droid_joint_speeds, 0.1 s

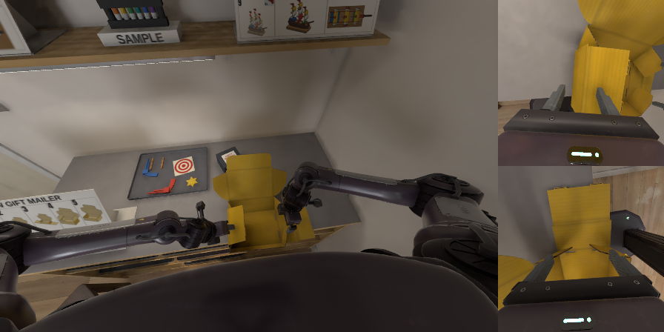R joints 43 53 -78 111 -73 -35 53, 330 -198 896, 0 0 -100, -100 5 0, 107. L joints 52 50 -105 118 -25 -38 -52, 321 59 891, 24 -36 -90, -4 -93 36, 60. Torso joints 886. Base. Head -9 54. Camera 126 -12 1587, 57 -9 -81, -15 -99 0

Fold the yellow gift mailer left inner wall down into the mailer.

[-0.03, -0.01, -0.02, -0.04, 0.06, -0.01, -0.06, 0.11, 0.00, 0.00, 0.00, -0.01, -0.01, 0.01, 0.01, 0.46, 0.000, 0.000, 0.000, 0.00, 0.00, 0.00]
